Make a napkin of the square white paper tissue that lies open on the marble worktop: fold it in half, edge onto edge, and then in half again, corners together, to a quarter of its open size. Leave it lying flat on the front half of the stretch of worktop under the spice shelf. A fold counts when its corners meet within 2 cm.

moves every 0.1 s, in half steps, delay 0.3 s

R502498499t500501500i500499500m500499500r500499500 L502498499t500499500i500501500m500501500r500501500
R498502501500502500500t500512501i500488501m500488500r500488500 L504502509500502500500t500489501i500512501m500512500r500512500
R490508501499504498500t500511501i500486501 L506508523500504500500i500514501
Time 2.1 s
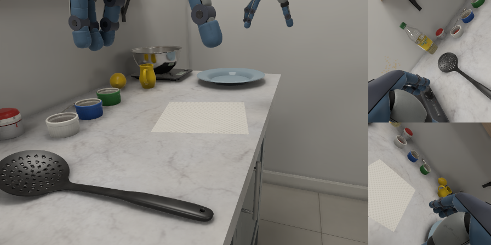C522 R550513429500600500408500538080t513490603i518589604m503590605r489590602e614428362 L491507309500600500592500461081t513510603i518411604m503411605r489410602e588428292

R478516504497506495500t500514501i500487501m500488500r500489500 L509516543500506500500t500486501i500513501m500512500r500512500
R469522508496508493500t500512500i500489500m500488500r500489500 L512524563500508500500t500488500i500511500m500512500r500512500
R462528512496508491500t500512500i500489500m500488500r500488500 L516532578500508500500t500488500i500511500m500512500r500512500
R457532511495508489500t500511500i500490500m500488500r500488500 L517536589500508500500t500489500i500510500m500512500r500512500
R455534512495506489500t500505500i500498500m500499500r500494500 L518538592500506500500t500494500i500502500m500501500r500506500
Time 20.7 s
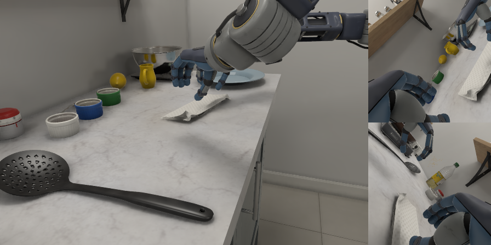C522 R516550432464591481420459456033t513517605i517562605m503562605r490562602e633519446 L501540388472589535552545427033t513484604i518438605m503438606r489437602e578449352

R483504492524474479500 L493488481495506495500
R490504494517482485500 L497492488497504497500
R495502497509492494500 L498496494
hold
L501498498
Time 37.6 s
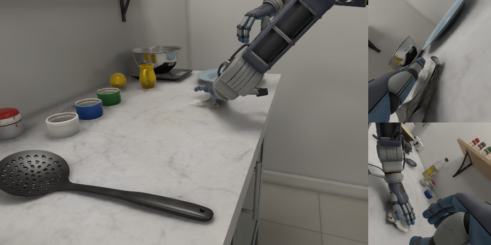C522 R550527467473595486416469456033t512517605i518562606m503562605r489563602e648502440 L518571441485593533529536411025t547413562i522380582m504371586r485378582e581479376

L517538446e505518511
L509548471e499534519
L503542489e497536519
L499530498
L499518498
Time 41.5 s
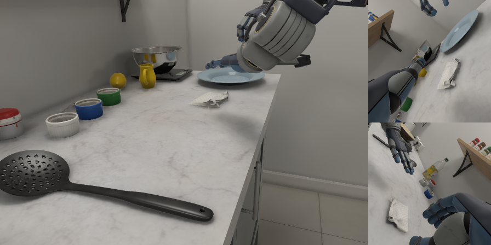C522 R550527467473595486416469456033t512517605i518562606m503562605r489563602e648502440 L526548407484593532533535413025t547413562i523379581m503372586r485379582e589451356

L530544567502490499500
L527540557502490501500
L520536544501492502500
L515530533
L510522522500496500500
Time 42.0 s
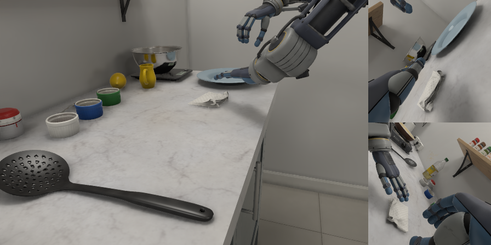C522 R550527467473595486416469456033t512517605i518562606m503562605r489563602e648502440 L534561428481594530542535416025t547413562i523379581m503372586r485379582e601466368

L508518514
L507520511
L508526508
L508528506
L505528505
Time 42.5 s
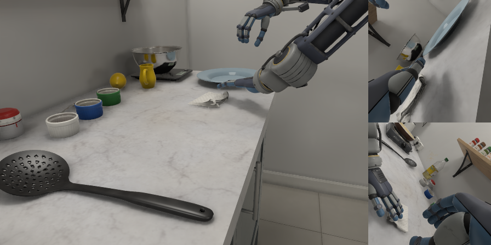C522 R550527467473595486416469456033t512517605i518562606m503562605r489563602e648502440 L538569437479594529546535419025t547413562i523379581m503372586r485379582e606475373

L502524501
L501518498
L501508498e495506503
L501498498i500503503m500501501r501500500e489492499
L501480498i500503503e490478492
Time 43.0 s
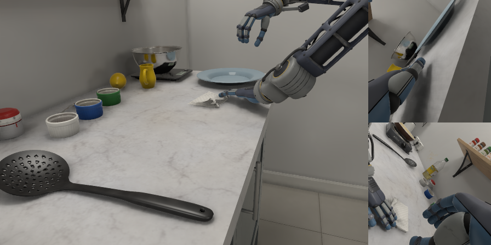C522 R550527467473595486416469456033t512517605i518562606m503562605r489563602e648502440 L539576439479594529546535419025t547413562i523379581m503372586r485379582e607482376

L499462496i500502501m501500501e492464486
L488446485i500498498
L475444469
L457458447
L445480432
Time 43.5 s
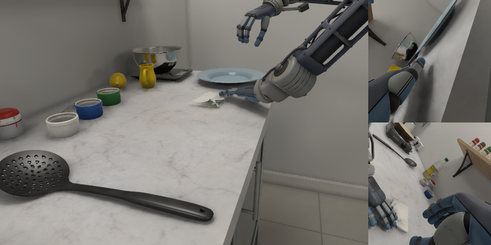C522 R550527467473595486416469456033t512517605i518562606m503562605r489563602e648502440 L539574439479593529546535419024t547413562i523382584m503372586r485378582e605479375

L448506437
L465524453
L486532471e490528517
L500532484
L506530492
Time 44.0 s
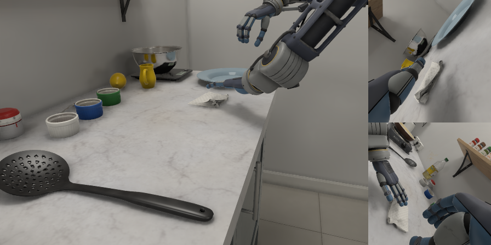C522 R550527467473595486416469456033t512517605i518562606m503562605r489563602e648502440 L528566426479593529546536419025t547413562i523379581m504371586r485378582e595469371

L505528495
L503524495
L501518498
hold
Lm499501501
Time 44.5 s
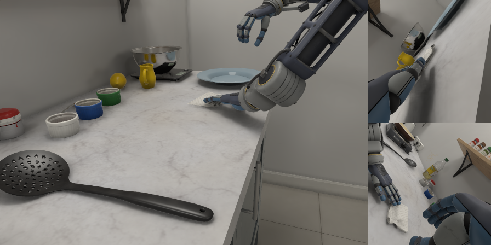C522 R550527467473595486416469456033t512517605i518562606m503562605r489563602e648502440 L526575422479593529546535419025t547413562i523379581m504371586r485378582e594476375

Lm499502502
Li500502501
Lm499503503
hold
hold
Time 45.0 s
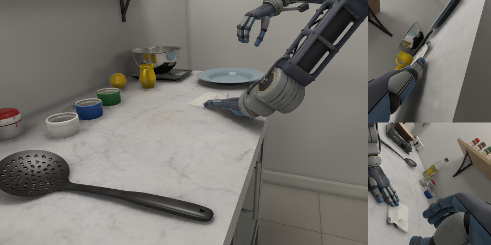C522 R550527467473595486416469456033t512517605i518562606m503562605r489563602e648502440 L526577422479593530546536419027t547413562i523378580m504370584r485378582e593479376

L503482497i500502502m499503504
L503460495m499504504
L502430483i500501502m500502502e505440466
L502410467m501499499
L500406446
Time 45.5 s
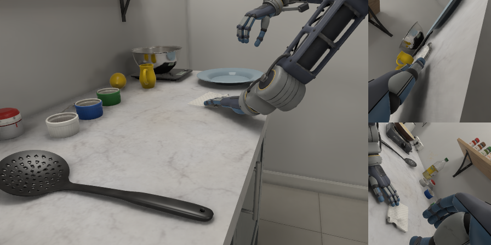C522 R550527467473595486416469456033t512517605i518562606m503562605r489563602e648502440 L526575422479593529546536419024t547413562i522380581m503372586r485378582e594477376

L499412432i500499499
L498424422i500499499
L497434416e492430428
L497448424
L501464440
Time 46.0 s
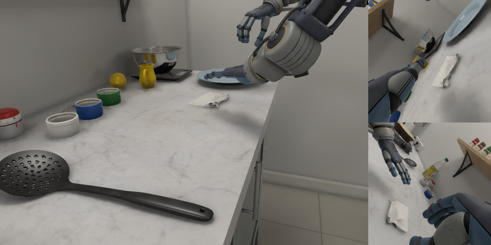C522 R550527467473595486416469456033t512517605i518562606m503562605r489563602e648502440 L526553410479593529546536419025t547413562i522380582m504371586r485378582e593457362

L501480465
hold
hold
hold
hold
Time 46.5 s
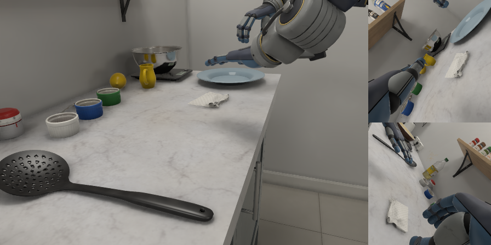C522 R550527467473595486416469456033t512517605i518562606m503562605r489563602e648502440 L526544396479593529546536419025t547413562i522379581m504371586r485378582e591444347

hold
hold
hold
hold
hold
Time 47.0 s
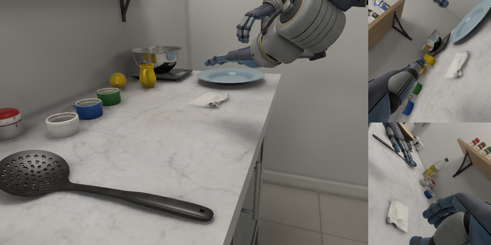C522 R550527467473595486416469456033t512517605i518562606m503562605r489563602e648502440 L526544396479593529546535419025t547413562i522379581m504371586r485378582e591444347

hold
hold
hold
hold
hold
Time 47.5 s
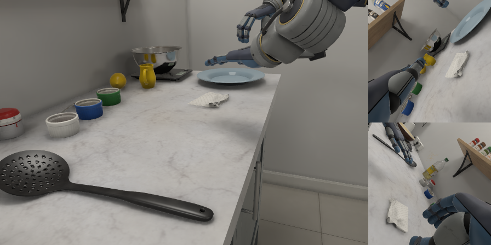C522 R550527467473595486416469456033t512517605i518562606m503562605r489563602e648502440 L526544396479593529546535419025t547413562i522379581m504371586r485378582e591444347

done
